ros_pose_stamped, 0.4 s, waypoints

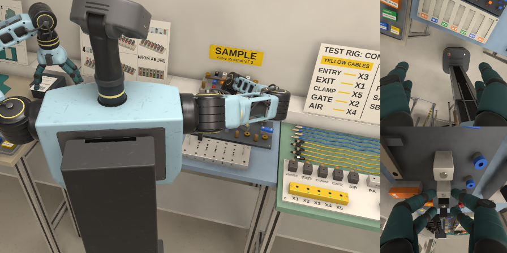R 519 -320 49, 17 47 -86, -94 33 0, 23, tips 18 -19 131, 19 20 131, -19 19 131, -19 -20 131. L 362 204 341, 0 0 -100, 0 -100 0, 112, tips 19 66 131, 19 -66 131, -19 -66 131, -19 66 131. Base. Camera -620 -89 992, 75 -11 -66, -11 -99 4
right_pose: {position: {x: 0.5187, y: -0.3196, z: 0.0486}, orientation: {x: -0.558, y: 0.788, z: 0.150, w: 0.213}}
right_gripper: {position: 0.0225}
right_thumb: {thumb_x: 0.0184, thumb_y: -0.0192, thumb_z: 0.1310}
right_index: {index_x: 0.0186, index_y: 0.0195, index_z: 0.1312}
right_middle: {middle_x: -0.0186, middle_y: 0.0192, middle_z: 0.1312}
right_ring: {ring_x: -0.0186, ring_y: -0.0198, ring_z: 0.1312}
left_pose: {position: {x: 0.3618, y: 0.2035, z: 0.3411}, orientation: {x: -1.000, y: 0.000, z: 0.001, w: 0.001}}
left_gripper: {position: 0.1117}
left_thumb: {thumb_x: 0.0186, thumb_y: 0.0661, thumb_z: 0.1310}
left_index: {index_x: 0.0186, index_y: -0.0661, index_z: 0.1310}
left_middle: {middle_x: -0.0186, middle_y: -0.0661, middle_z: 0.1310}
left_ring: {ring_x: -0.0186, ring_y: 0.0661, ring_z: 0.1310}
base: {forward: 0.0000, left: 0.0000, turn_left: 0.000}

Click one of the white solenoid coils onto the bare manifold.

right_pose: {position: {x: 0.5188, y: -0.3197, z: 0.0482}, orientation: {x: -0.558, y: 0.788, z: 0.151, w: 0.213}}
right_gripper: {position: 0.0020}
right_thumb: {thumb_x: 0.0183, thumb_y: -0.0041, thumb_z: 0.1247}
right_index: {index_x: 0.0186, index_y: -0.0042, index_z: 0.1210}
right_middle: {middle_x: -0.0186, middle_y: -0.0040, middle_z: 0.1212}
right_ring: {ring_x: -0.0186, ring_y: 0.0035, ring_z: 0.1212}
left_pose: {position: {x: 0.3619, y: 0.2035, z: 0.3411}, orientation: {x: -1.000, y: 0.000, z: 0.000, w: 0.000}}
